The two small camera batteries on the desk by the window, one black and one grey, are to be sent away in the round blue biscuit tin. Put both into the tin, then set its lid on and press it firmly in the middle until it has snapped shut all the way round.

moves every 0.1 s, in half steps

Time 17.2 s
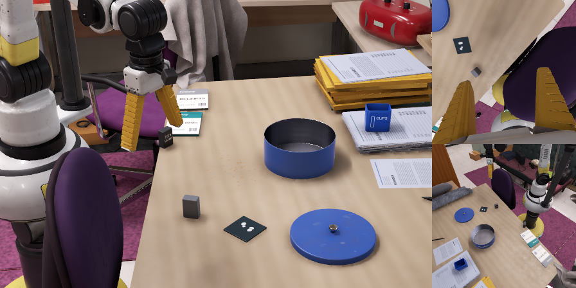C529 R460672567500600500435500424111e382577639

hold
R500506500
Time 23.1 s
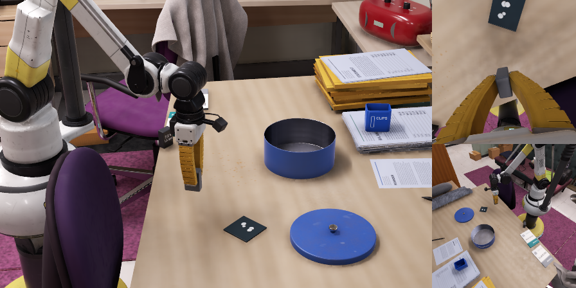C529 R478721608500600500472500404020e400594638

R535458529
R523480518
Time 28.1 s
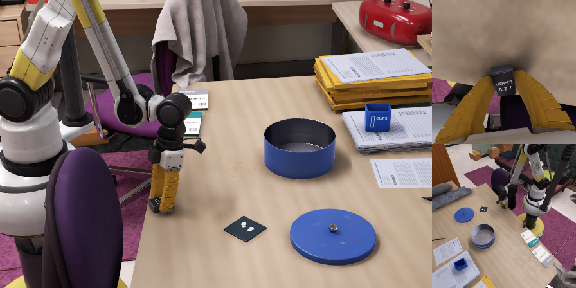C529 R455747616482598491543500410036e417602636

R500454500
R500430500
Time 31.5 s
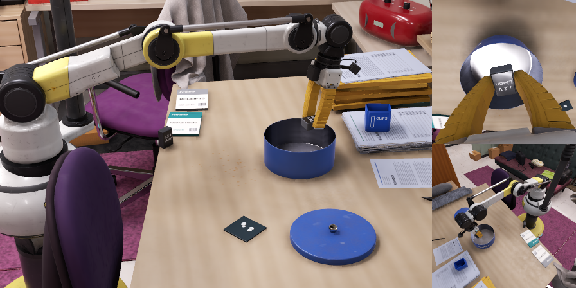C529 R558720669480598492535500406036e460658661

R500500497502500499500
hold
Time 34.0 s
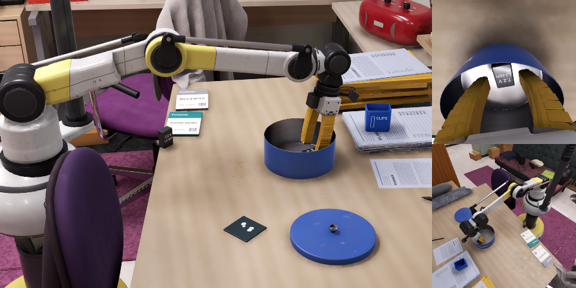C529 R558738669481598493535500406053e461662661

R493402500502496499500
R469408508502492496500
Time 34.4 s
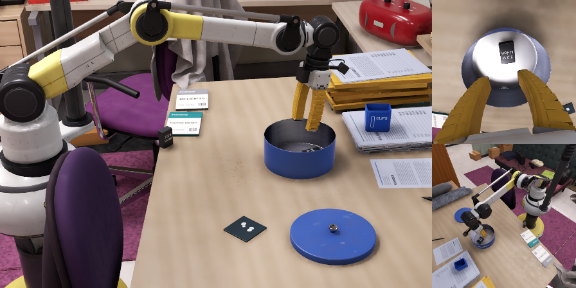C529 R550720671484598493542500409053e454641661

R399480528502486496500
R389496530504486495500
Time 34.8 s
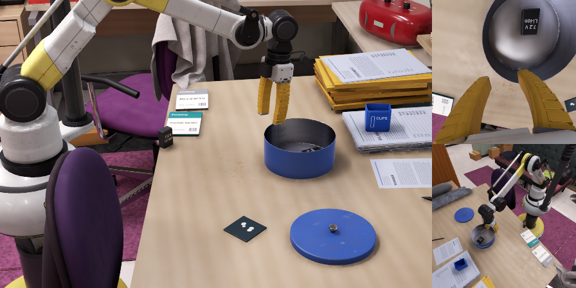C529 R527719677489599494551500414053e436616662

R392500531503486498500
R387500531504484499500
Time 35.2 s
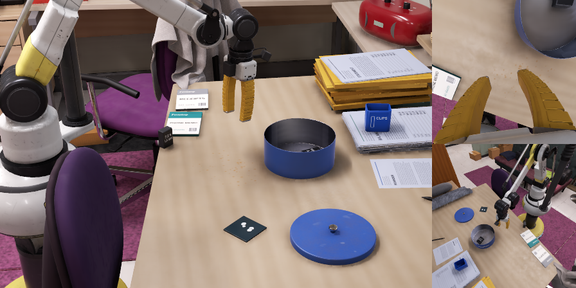C529 R506719682492600495559501420053e419603662

R389500530503486498500
R390500532503486498500
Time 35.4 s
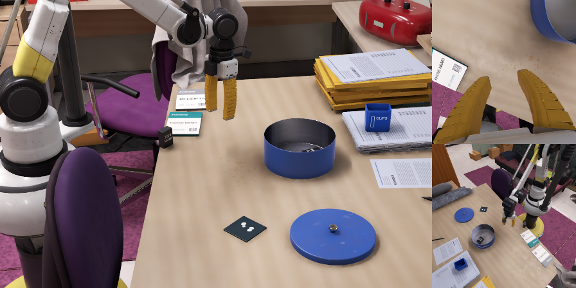C529 R491719686495600496564500423053e411598662

R390502532505486497500
R389502530505486497500
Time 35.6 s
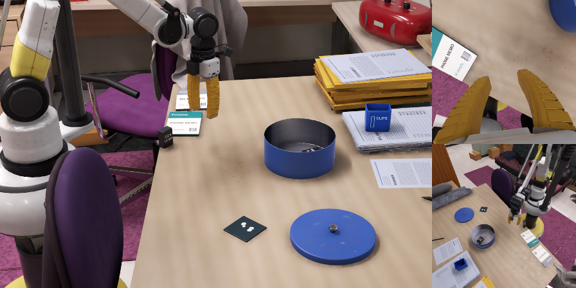C529 R480719689497600497568500427053e402595661

R390504529504484499500
R395512528504484499500
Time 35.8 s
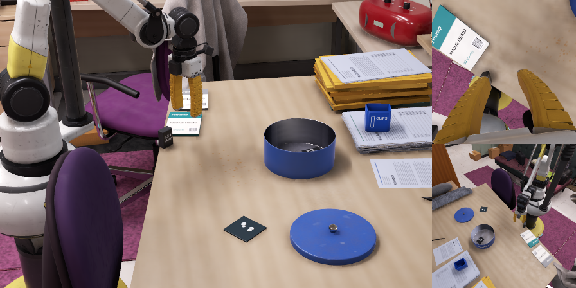C529 R468720692499600498572500431053e394592660

R404524527503486498500
R426536521503492498500
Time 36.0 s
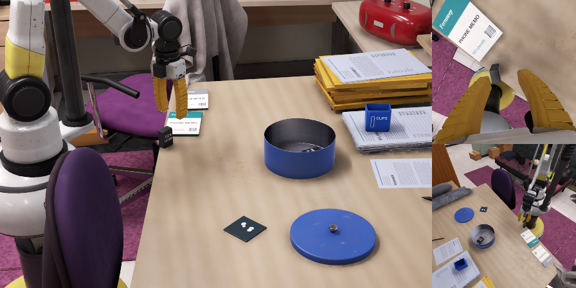C529 R458723695501600499575499434053e389590659

R456542514503496500500
R481532508
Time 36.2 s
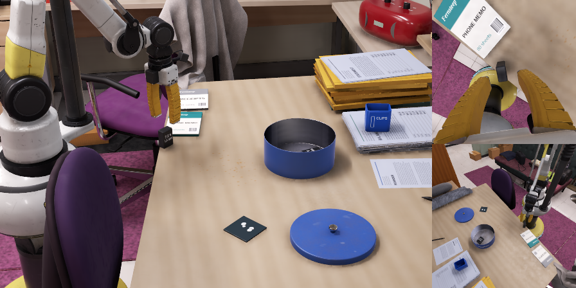C529 R455727696501600500576499435053e389591660

hold
hold
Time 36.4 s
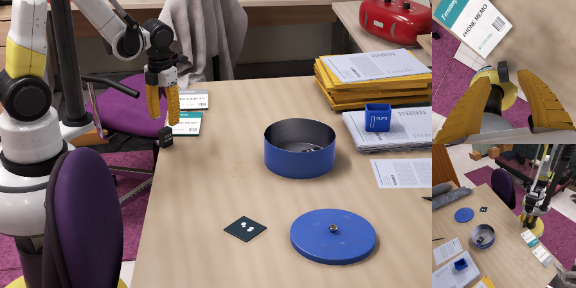C529 R454728696501600500576500435053e390591661

hold
R500518503511502495500
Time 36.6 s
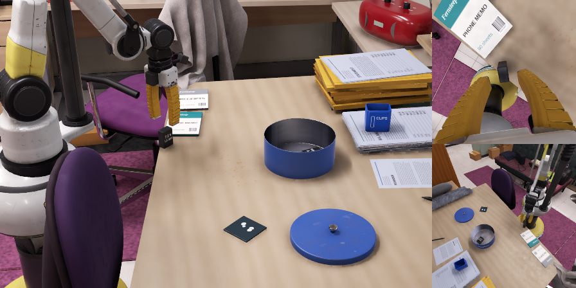C529 R454728696501600501576500435053e390591661

R501536504521504488500
R501548502522504487500
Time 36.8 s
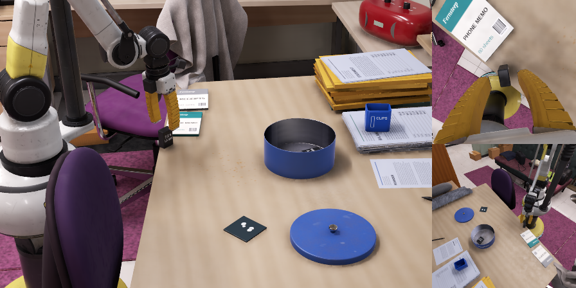C529 R454733697506599509575502434053e392591661

R500552503517504490500
R500550503508502494500
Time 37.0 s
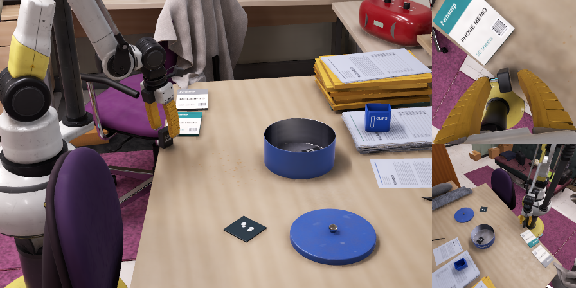C529 R454739697509598515574503433053e397593663

R500540500
R500524500
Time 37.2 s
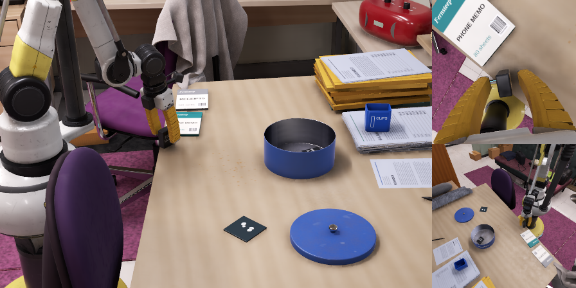C529 R454743697510598515574503433053e403595666

hold
hold
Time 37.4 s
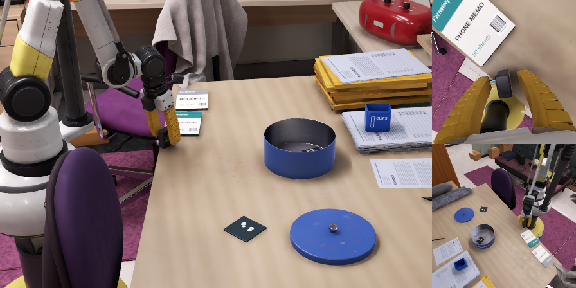C529 R454743697510598515574503433053e404596666

hold
R500500500500500500460
R500500500500500500460
R500500500500500500460
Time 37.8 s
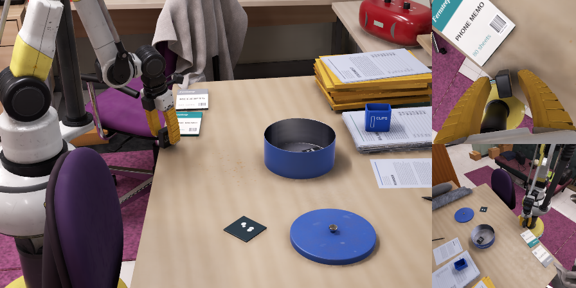C529 R454743697510598515574503433053e404596666

hold
R500500500500500500460
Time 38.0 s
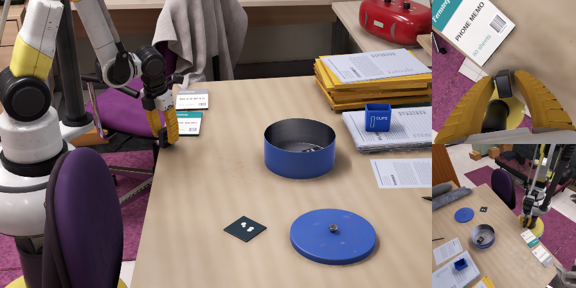C529 R454743697510598515574503433027e404596666

R500500500500500500473
hold
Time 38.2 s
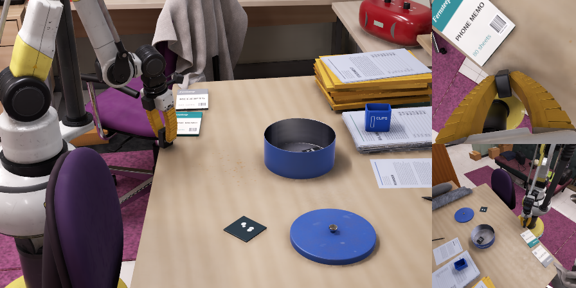C529 R454743697510598515574503433021e404596666

hold
hold
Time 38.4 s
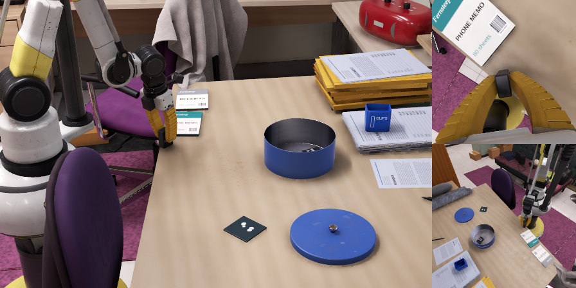C529 R454743697510598515574503433020e404596666

hold
R501480502
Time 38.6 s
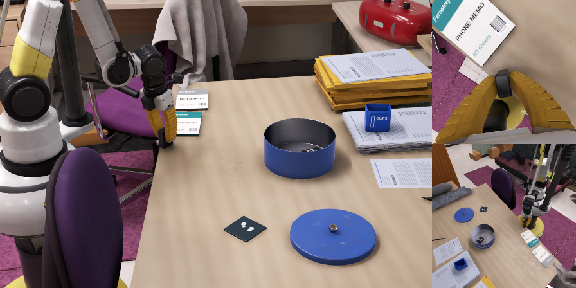C529 R454743697510598515574503433020e404596666

R501454502
R500430500
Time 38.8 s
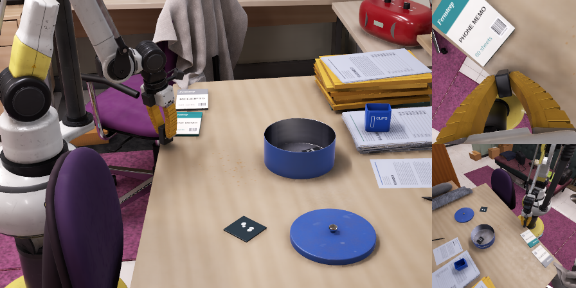C529 R454738697509599514574503433020e398593663

R503420498
R517420493
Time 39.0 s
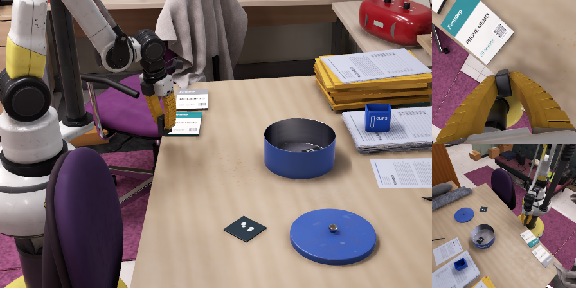C529 R454732697509599514574503433020e388590658

R532424490
R544440486
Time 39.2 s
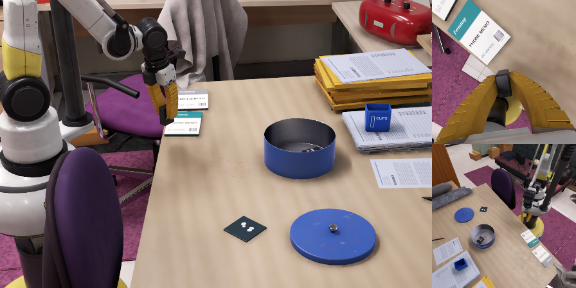C529 R456723696509599514574503433020e381589655

R546458485
R530480491
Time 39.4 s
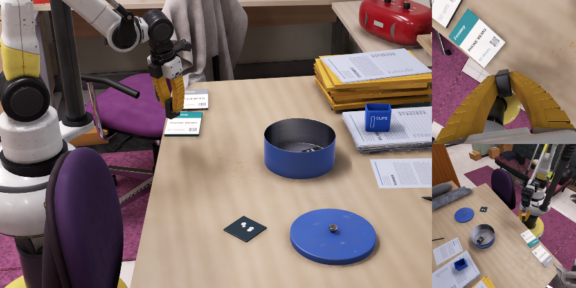C529 R462717694509598515574503433020e380589654

R512492496
hold
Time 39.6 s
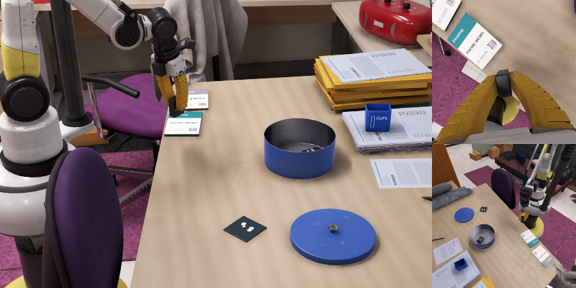C529 R464716694509598515574503433020e380589654

hold
R532500490500506500500
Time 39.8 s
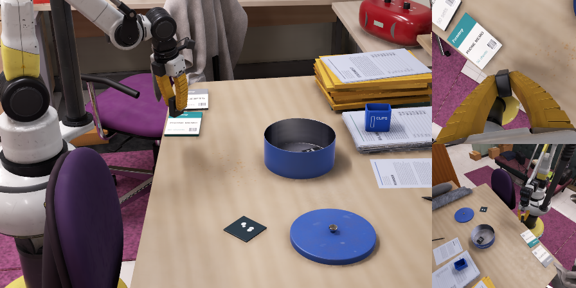C529 R464716694510598515574503433020e379589653

R564500479500512500500
R590500471500516500500
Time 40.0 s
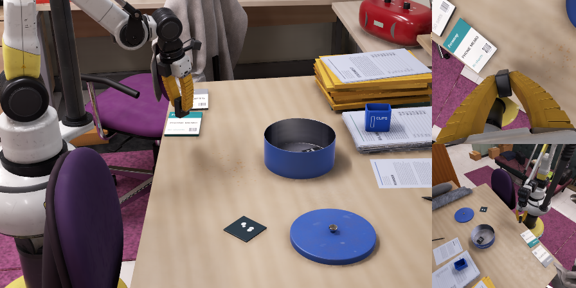C529 R470716692510598515572503430020e384589655

R597500468499516498500
R602500464499518498500
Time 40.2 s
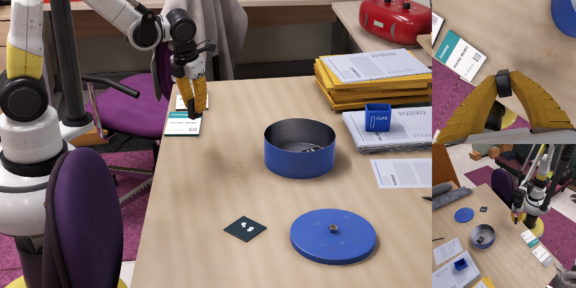C529 R480716688511598514567503426020e391591656

R605500464496518498500
R602498467496518498500
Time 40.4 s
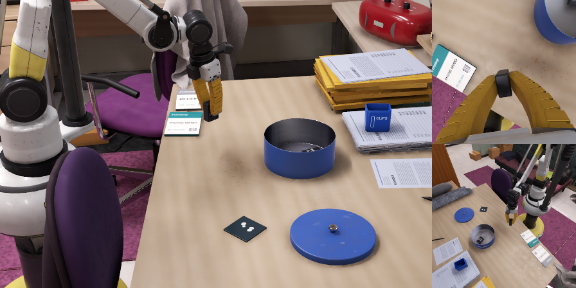C529 R491716684511599513562503422020e398593656

R602500467498518497500
R603500466498518497500
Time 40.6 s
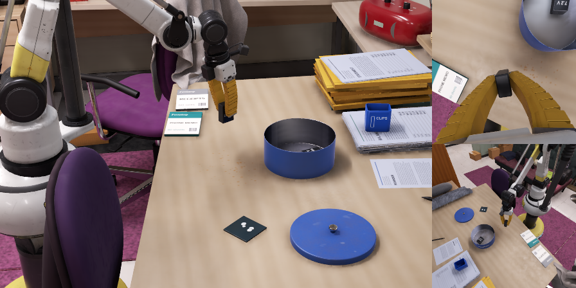C529 R502716681512599511557502418020e405595657

R603500466499518498500
R602498464499520498500
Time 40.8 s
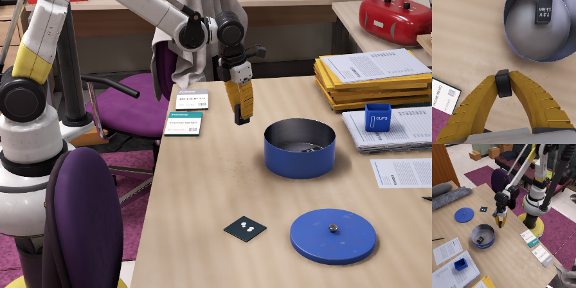C529 R513716677513599510552502414020e413599657

R600500465499518496500
R599500466499518496500
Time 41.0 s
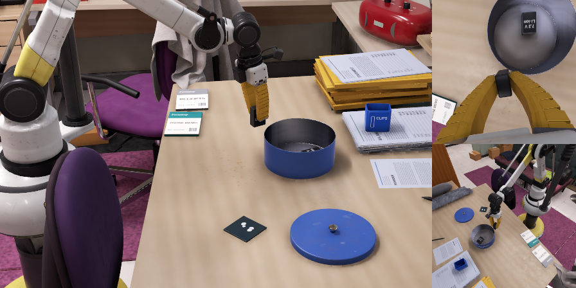C529 R524716674514599509546502411020e419602656

R592500471498516497500
R577498474498514497500
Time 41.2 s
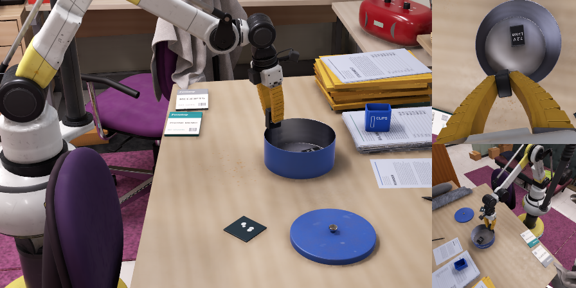C529 R533716670515599508540501409020e426607656

R559498480499512498500
R533498488
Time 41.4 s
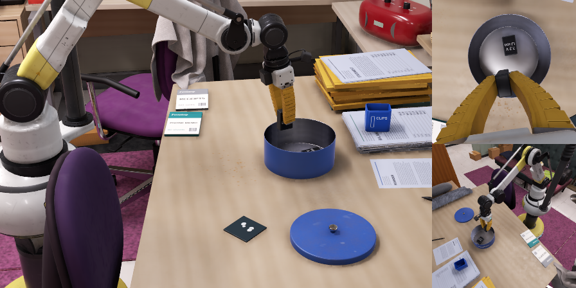C529 R539716668515599507537500407020e430610655

R512500496
hold
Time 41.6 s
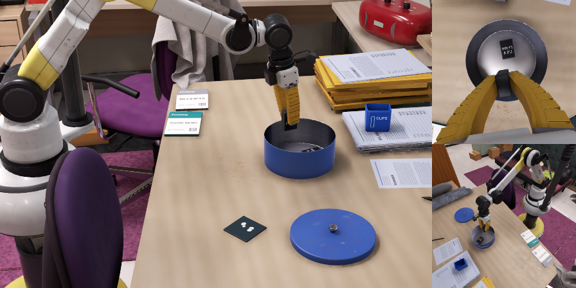C529 R542716667515599506536500407020e431611655

R498500501499500498500
hold
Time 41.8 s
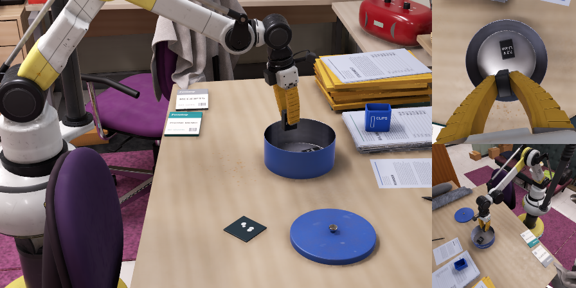C529 R542716667516599506536500407020e431610655

R500502500
R500524500
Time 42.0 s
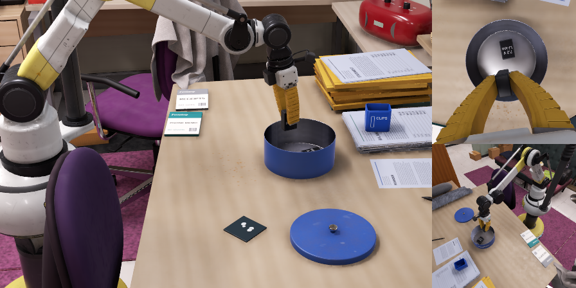C529 R542716668516598506536500407020e431610655

R500548500
R500570500
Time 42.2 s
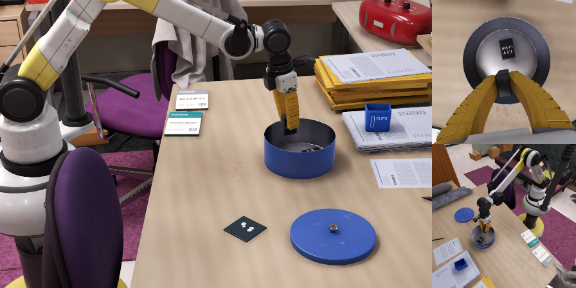C529 R542721668516598506536500407020e433612655

R500578500
R500578500
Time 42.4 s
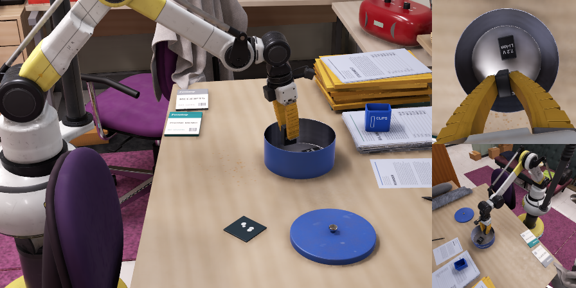C529 R542730668517598506536500407020e436615656

R500566500
R500550500
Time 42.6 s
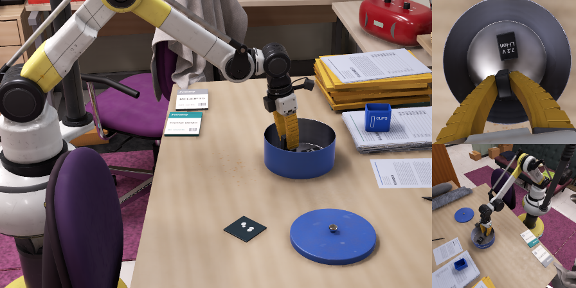C529 R542737668516598506536500407020e439619656

R500536500
R500518500
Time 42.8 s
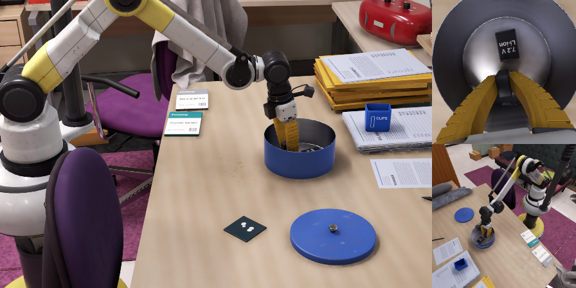C529 R542741668516598506536500407020e441621656

hold
R500502500
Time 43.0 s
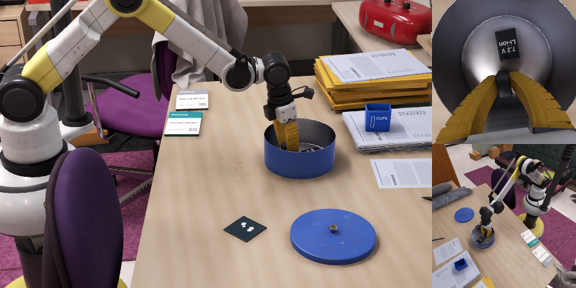C529 R542742668516598506536500407020e441621656

hold
R500502500500500500528
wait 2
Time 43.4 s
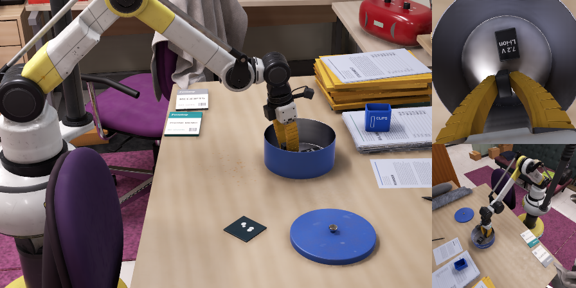C529 R542742668516598506536500407020e441621656

hold
hold
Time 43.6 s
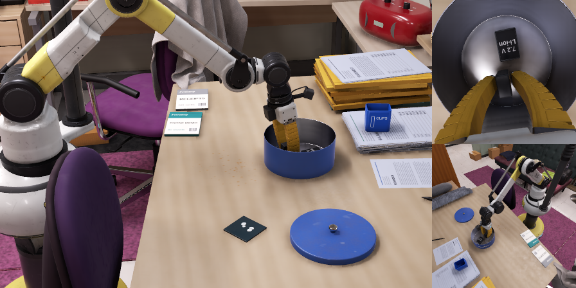C529 R542742668516598506536500407041e441621656

hold
hold
hold
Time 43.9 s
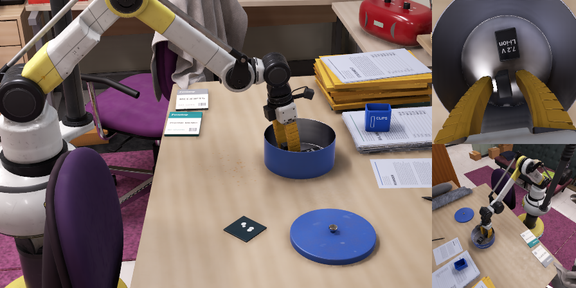C529 R542742668516598506536500407045e441621656

R500472500
R499442498
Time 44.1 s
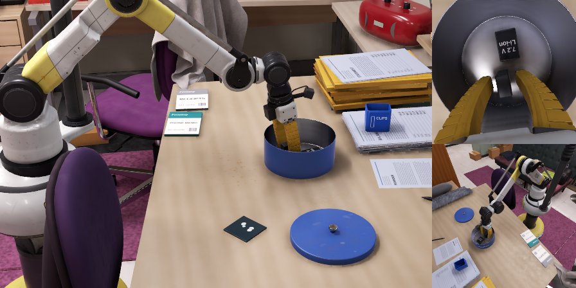C529 R542740668516598506536500407045e441620656

R500418493500502500500
R503412483501506502500
